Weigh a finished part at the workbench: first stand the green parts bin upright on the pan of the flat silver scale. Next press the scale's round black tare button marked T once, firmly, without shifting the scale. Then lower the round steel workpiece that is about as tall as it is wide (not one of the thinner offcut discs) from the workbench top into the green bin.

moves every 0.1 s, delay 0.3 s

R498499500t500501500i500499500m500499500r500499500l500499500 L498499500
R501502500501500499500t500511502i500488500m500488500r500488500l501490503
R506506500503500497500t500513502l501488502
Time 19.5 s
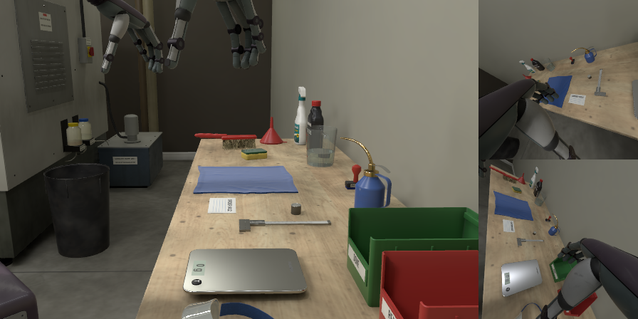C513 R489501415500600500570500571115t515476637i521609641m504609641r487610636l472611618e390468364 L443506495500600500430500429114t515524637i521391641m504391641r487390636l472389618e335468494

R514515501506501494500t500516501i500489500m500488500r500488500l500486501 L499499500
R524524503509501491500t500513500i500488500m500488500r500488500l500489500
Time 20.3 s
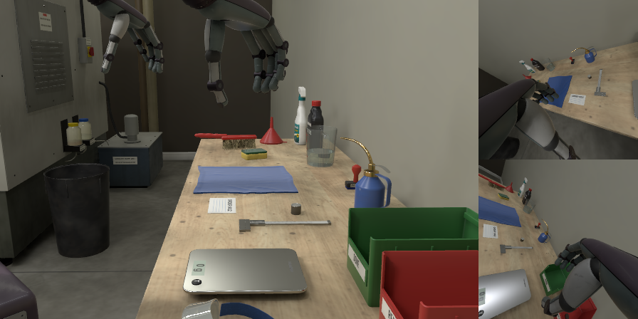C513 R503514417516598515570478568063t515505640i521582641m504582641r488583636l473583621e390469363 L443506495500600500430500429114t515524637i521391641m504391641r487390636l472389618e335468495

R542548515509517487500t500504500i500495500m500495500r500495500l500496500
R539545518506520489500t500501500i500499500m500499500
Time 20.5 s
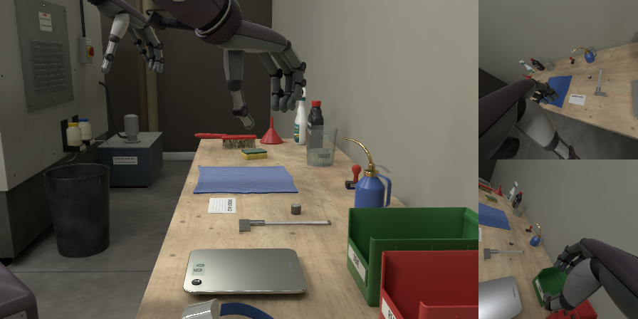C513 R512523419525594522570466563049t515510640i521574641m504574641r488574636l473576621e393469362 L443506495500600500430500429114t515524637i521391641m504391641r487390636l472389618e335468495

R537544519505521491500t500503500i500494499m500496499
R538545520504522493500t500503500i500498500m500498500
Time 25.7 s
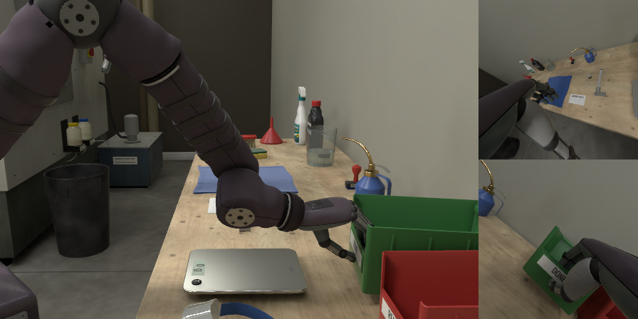C513 R552585432555582511581443515000t516535639i519551640m504546640r487544636l472550620e450484392 L443506495500600500430500429114t515524637i521391641m504391641r487390636l472389618e335468494

hold
R497497500t500528488r500496498l500499500
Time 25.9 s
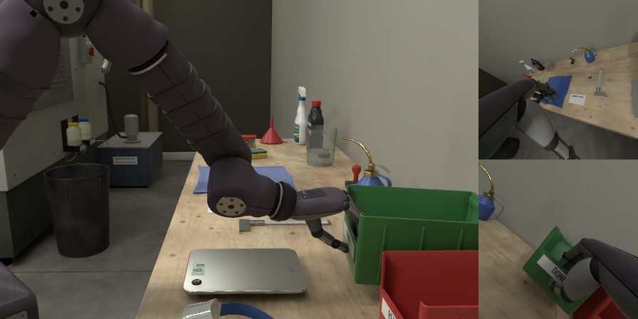C513 R550582433555582511581443515000t516535639i519551640m504546641r488544636l472551620e446481391 L443506495500600500430500429114t515524637i521391641m504391641r487390636l472389618e335468494

R498497500500500498500
hold
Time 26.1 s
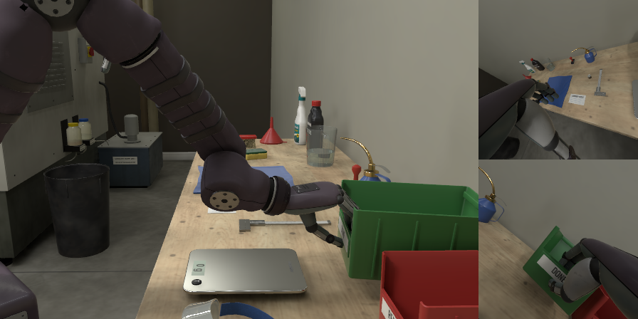C513 R547579433555582511581443515000t516535639i519551640m504546641r488544636l472551620e444480390 L443506495500600500430500429114t515524637i521391641m504391641r487390636l472389618e335468494

hold
R495498501499500497500
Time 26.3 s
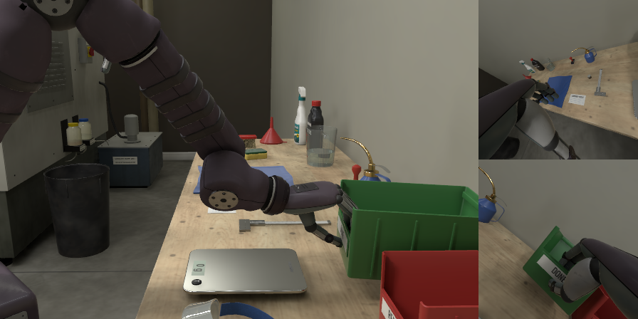C513 R547579433555583511581444515000t516535639i519551640m504546641r488544636l472551620e444480390 L443506495500600500430500429114t515524637i521391641m504391641r487390636l472389618e335468494

R490498502
R481498503499500497500
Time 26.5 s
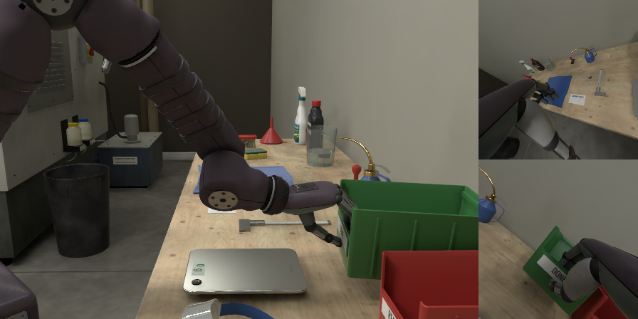C513 R547579433556582511581443515000t516535639i519551640m504546641r487544636l472550620e444480390 L443506495500600500430500429114t515524637i521391641m504391641r487390636l472389618e335468494

R474497505499500497500
R465498506498500497500
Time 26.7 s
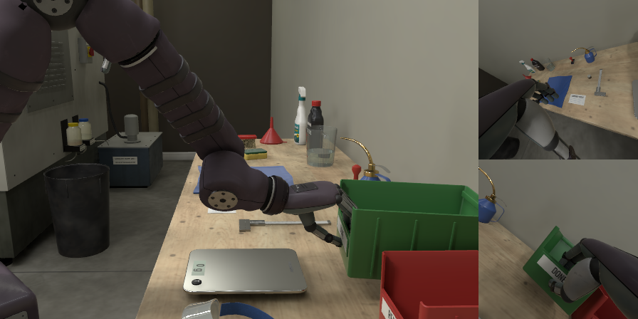C513 R547579433556582511581443515000t516535639i519551640m504546641r487544636l472550620e444480390 L443506495500600500430500429114t515524637i521391641m504391641r487390636l472389618e335468494

R457499509497501497500
R450500511497502497500t499528488i500482491l500498500
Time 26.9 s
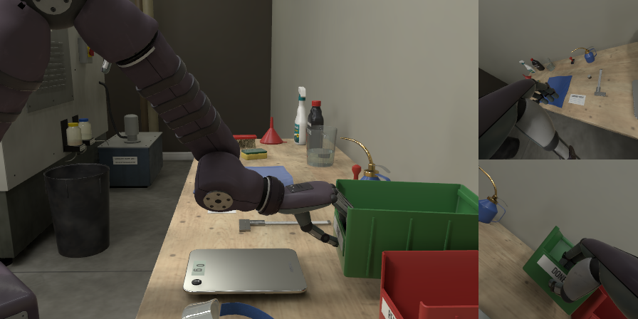C513 R545579434557582511580442516000t516535639i519551640m504546641r487544636l472550620e443479390 L443506495500600500430500429114t515524637i521391641m504391641r487390636l472389618e335468494

R445500514498504497500
R442500516499506498500
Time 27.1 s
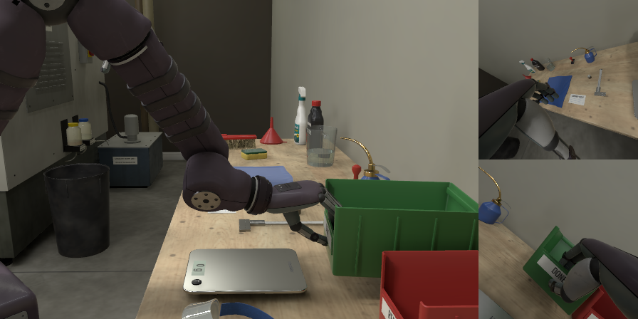C513 R539579435557581510580442516000t516535639i519551640m504546641r487544636l472550620e441478390 L443506495500600500430500429114t515524637i521391641m504391641r487390636l472389618e335468494

R442499518499507499500i498483492l501497499
R442500519499509499500
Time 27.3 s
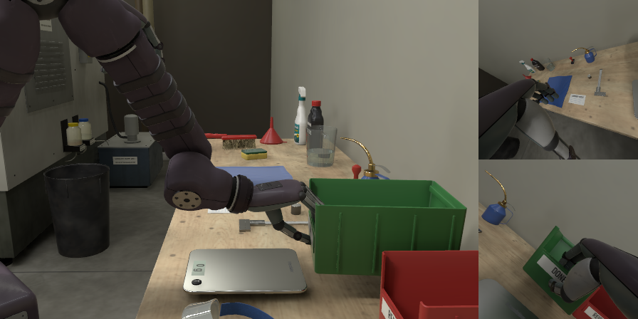C513 R533579436558581508579441517000t516535639i519551640m504546641r487544636l472550620e439476390 L443506495500600500430500429114t515524637i521391641m504391641r487390636l472389618e335468494

R443500520499510499500
R446500520500511499500
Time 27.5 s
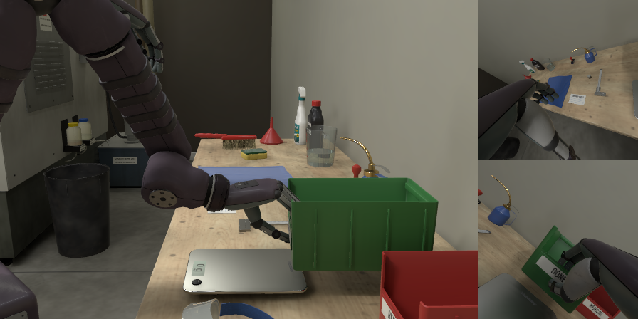C513 R524580439559580506579441515000t516535639i521551640m504546641r487544636l472550621e437475391 L443506495500600500430500429114t515524637i521391641m504391641r487390636l472389618e335468494

R451500520500511500500e508505525
R460502518500511500500
